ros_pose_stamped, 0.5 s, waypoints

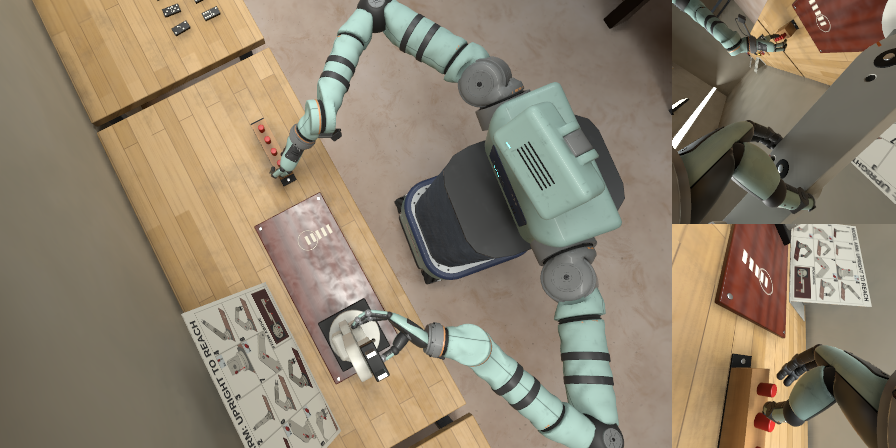R 610 -268 872, 37 -33 -87, 66 75 0, 32, tips 12 17 104, 18 62 105, 4 63 105. L 566 205 1113, 99 14 0, -14 99 0, 66, tips 13 0 105, 18 -79 106, 4 -79 106. Base. Camera 591 94 2055, -5 -14 -99, -94 34 0
right_pose: {position: {x: 0.6099, y: -0.2680, z: 0.8715}, orientation: {x: 0.342, y: 0.904, z: -0.093, w: 0.241}}
right_gripper: {position: 0.0321}
right_thumb: {thumb_x: 0.0124, thumb_y: 0.0175, thumb_z: 0.1042}
right_index: {index_x: 0.0176, index_y: 0.0618, index_z: 0.1053}
right_middle: {middle_x: 0.0035, middle_y: 0.0626, middle_z: 0.1050}
left_pose: {position: {x: 0.5657, y: 0.2048, z: 1.1132}, orientation: {x: -0.050, y: 0.704, z: 0.050, w: 0.707}}
left_gripper: {position: 0.0661}
left_thumb: {thumb_x: 0.0132, thumb_y: -0.0003, thumb_z: 0.1046}
left_index: {index_x: 0.0180, index_y: -0.0789, index_z: 0.1056}
left_middle: {middle_x: 0.0044, middle_y: -0.0791, middle_z: 0.1055}
base: {forward: 0.0000, left: 0.0000, turn_left: 0.000}

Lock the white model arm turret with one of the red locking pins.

right_pose: {position: {x: 0.6080, y: -0.2673, z: 0.8595}, orientation: {x: 0.342, y: 0.904, z: -0.093, w: 0.241}}
right_gripper: {position: 0.0355}
right_thumb: {thumb_x: 0.0129, thumb_y: 0.0146, thumb_z: 0.1046}
right_index: {index_x: 0.0176, index_y: 0.0633, index_z: 0.1056}
right_middle: {middle_x: 0.0035, middle_y: 0.0631, middle_z: 0.1053}
left_pose: {position: {x: 0.5649, y: 0.2039, z: 1.1147}, orientation: {x: -0.051, y: 0.704, z: 0.052, w: 0.707}}
left_gripper: {position: 0.0510}
left_thumb: {thumb_x: 0.0122, thumb_y: -0.0373, thumb_z: 0.0996}
left_index: {index_x: 0.0168, index_y: -0.0560, index_z: 0.1046}
left_middle: {middle_x: 0.0045, middle_y: -0.0670, middle_z: 0.1051}
base: {forward: 0.0001, left: 0.0006, turn_left: 0.000}
